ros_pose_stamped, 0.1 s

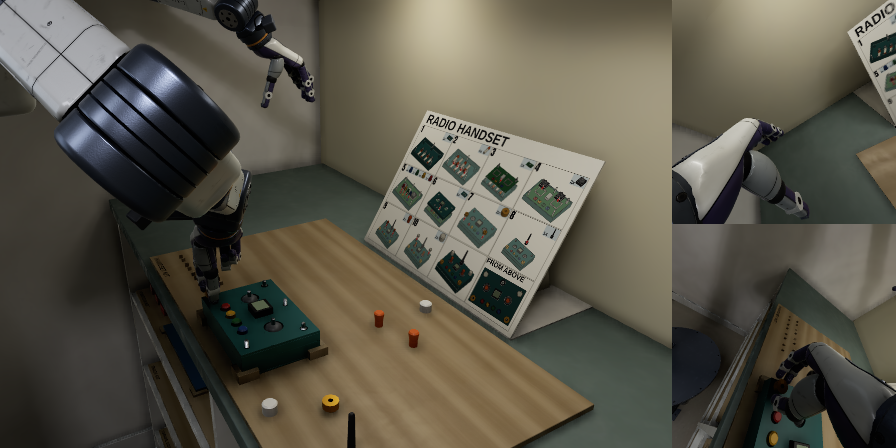R 304 -190 68, 0 -1 -100, 26 97 -1, 23, tips 15 28 124, 23 65 125, 6 65 125, -10 41 66, -21 40 59. L 664 167 268, 0 0 -100, -100 1 0, 96, tips 15 12 123, 21 -106 124, 4 -106 125, -13 -106 122, -28 -104 102. Base. Camera 21 -934 509, 53 75 -39, 82 -58 0
right_pose: {position: {x: 0.3038, y: -0.1900, z: 0.0679}, orientation: {x: 0.132, y: 0.991, z: -0.005, w: 0.002}}
right_gripper: {position: 0.0226}
right_thumb: {thumb_x: 0.0149, thumb_y: 0.0276, thumb_z: 0.1244}
right_index: {index_x: 0.0235, index_y: 0.0655, index_z: 0.1251}
right_middle: {middle_x: 0.0057, middle_y: 0.0651, middle_z: 0.1253}
right_ring: {ring_x: -0.0096, ring_y: 0.0406, ring_z: 0.0661}
right_little: {little_x: -0.0215, little_y: 0.0395, little_z: 0.0591}
left_pose: {position: {x: 0.6643, y: 0.1669, z: 0.2684}, orientation: {x: -0.704, y: 0.710, z: 0.000, w: 0.002}}
left_gripper: {position: 0.0960}
left_thumb: {thumb_x: 0.0150, thumb_y: 0.0121, thumb_z: 0.1231}
left_index: {index_x: 0.0211, index_y: -0.1057, index_z: 0.1242}
left_middle: {middle_x: 0.0040, middle_y: -0.1062, middle_z: 0.1253}
left_ring: {ring_x: -0.0126, ring_y: -0.1059, ring_z: 0.1216}
left_little: {little_x: -0.0282, little_y: -0.1044, little_z: 0.1022}
base: {forward: 0.0000, left: 0.0000, turn_left: 0.000}

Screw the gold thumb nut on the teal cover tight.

right_pose: {position: {x: 0.3053, y: -0.1886, z: 0.0689}, orientation: {x: -0.055, y: 0.998, z: -0.002, w: 0.000}}
right_gripper: {position: 0.0224}
right_thumb: {thumb_x: 0.0150, thumb_y: 0.0275, thumb_z: 0.1245}
right_ring: {ring_x: -0.0096, ring_y: 0.0407, ring_z: 0.0665}
right_little: {little_x: -0.0213, little_y: 0.0395, little_z: 0.0585}
left_pose: {position: {x: 0.6643, y: 0.1671, z: 0.2684}, orientation: {x: -0.704, y: 0.710, z: 0.000, w: 0.002}}
left_thumb: {thumb_x: 0.0150, thumb_y: 0.0120, thumb_z: 0.1231}
base: {forward: 0.0000, left: 0.0001, turn_left: 0.001}
